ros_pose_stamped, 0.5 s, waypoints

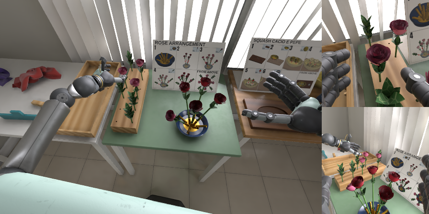R 461 -217 408, 54 84 -7, 84 -52 14, 126, tips 0 -75 145, 23 74 147, 0 74 147, -23 74 147. L 666 347 229, 89 -7 -46, -16 -97 -16, 74, tips 0 47 145, 23 -44 147, 0 -45 147, -23 -45 146. Base. Camera 126 14 739, 59 11 -80, 18 -98 0
right_pose: {position: {x: 0.4610, y: -0.2168, z: 0.4076}, orientation: {x: -0.615, y: -0.396, z: -0.619, w: 0.285}}
right_gripper: {position: 0.1261}
right_thumb: {thumb_x: 0.0000, thumb_y: -0.0753, thumb_z: 0.1451}
right_index: {index_x: 0.0230, index_y: 0.0736, index_z: 0.1467}
right_middle: {middle_x: 0.0000, middle_y: 0.0736, middle_z: 0.1467}
right_ring: {ring_x: -0.0230, ring_y: 0.0736, ring_z: 0.1467}
left_pose: {position: {x: 0.6665, y: 0.3467, z: 0.2287}, orientation: {x: -0.846, y: 0.113, z: -0.521, w: 0.026}}
left_gripper: {position: 0.0743}
left_thumb: {thumb_x: 0.0000, thumb_y: 0.0469, thumb_z: 0.1450}
left_index: {index_x: 0.0230, index_y: -0.0443, index_z: 0.1469}
left_middle: {middle_x: 0.0000, middle_y: -0.0451, middle_z: 0.1469}
left_ring: {ring_x: -0.0230, ring_y: -0.0448, ring_z: 0.1465}
base: {forward: 0.0000, left: 0.0000, turn_left: 0.000}

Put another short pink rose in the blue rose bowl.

right_pose: {position: {x: 0.4612, y: -0.2168, z: 0.4075}, orientation: {x: -0.615, y: -0.397, z: -0.619, w: 0.285}}
left_pose: {position: {x: 0.6948, y: 0.3404, z: 0.2126}, orientation: {x: -0.846, y: 0.113, z: -0.521, w: 0.026}}
left_gripper: {position: 0.0640}
left_thumb: {thumb_x: 0.0000, thumb_y: 0.0417, thumb_z: 0.1450}
left_index: {index_x: 0.0230, index_y: -0.0383, index_z: 0.1469}
left_middle: {middle_x: 0.0000, middle_y: -0.0389, middle_z: 0.1469}
left_ring: {ring_x: -0.0230, ring_y: -0.0385, ring_z: 0.1465}
